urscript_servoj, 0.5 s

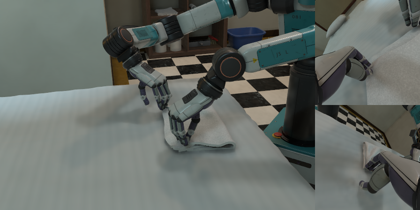R joints 81 51 -45 73 102 -99 -86, 624 -314 29, 0 0 -100, -24 97 0, 46, tips 15 17 122, 21 78 123, 4 78 123, -13 78 120, -27 80 107. L joints 116 5 -106 60 92 -40 12, 756 -125 30, -1 0 -100, -69 72 0, 1, tips 15 -40 123, 21 -59 122, 4 -52 124, -12 -50 120, -28 -54 107. Torso joints 37. Camera 1405 294 490, -72 -55 -43, -59 80 -5
servoj([1.4101, 0.8894, -0.7831, 1.2745, 1.7853, -1.7239, -1.5086]) # right
rq_move(130) # right
set_thumb([0.015, 0.017, 0.122]) # right
set_index([0.021, 0.078, 0.123]) # right
set_middle([0.004, 0.078, 0.123]) # right
set_ring([-0.013, 0.078, 0.120]) # right
set_little([-0.027, 0.080, 0.107]) # right
servoj([2.0200, 0.0839, -1.8502, 1.0505, 1.5995, -0.6961, 0.2059]) # left
rq_move(252) # left
set_thumb([0.015, -0.040, 0.123]) # left
set_index([0.021, -0.059, 0.122]) # left
set_middle([0.004, -0.052, 0.124]) # left
set_ring([-0.012, -0.050, 0.120]) # left
set_little([-0.028, -0.054, 0.107]) # left
set_torso([0.037])

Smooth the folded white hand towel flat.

rq_move(129) # right
set_index([0.021, 0.079, 0.123]) # right
set_middle([0.004, 0.077, 0.123]) # right
set_ring([-0.013, 0.079, 0.120]) # right
servoj([2.0196, 0.0649, -1.8273, 1.0049, 1.6228, -0.7199, 0.1656]) # left
rq_move(255) # left
set_thumb([0.015, -0.043, 0.122]) # left
set_index([0.021, -0.056, 0.121]) # left
set_middle([0.004, -0.048, 0.123]) # left
set_ring([-0.012, -0.048, 0.120]) # left
set_little([-0.028, -0.050, 0.106]) # left
